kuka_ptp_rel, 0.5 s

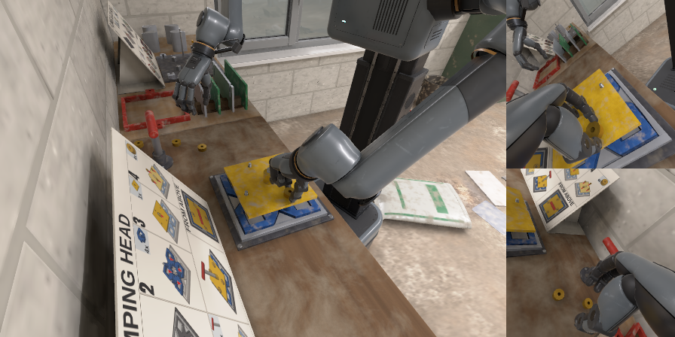R joints 36 87 -62 126 41 -41 56, 528 -254 915, 0 0 -100, 96 26 0, 45, tips 17 16 124, 26 78 125, 6 78 125, -15 78 121. L joints 89 52 -128 77 -10 49 62, 542 131 864, 1 0 -100, 29 96 0, 10, tips 16 -28 123, 25 -64 124, 6 -45 64, -13 -42 57. Torso joints 681. Camera 906 402 1324, -51 -55 -66, -75 66 2

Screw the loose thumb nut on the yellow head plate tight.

R: PTP_REL {A1 0.12, A2 0.05, A3 0.02, A4 0.15, A5 0.07, A6 -0.18, A7 0.04}
R: GRIP(45.8)
L: PTP_REL {A1 -1.87, A2 -17.74, A3 3.18, A4 -24.27, A5 -19.10, A6 33.94, A7 -33.54}
L: GRIP(0.0)
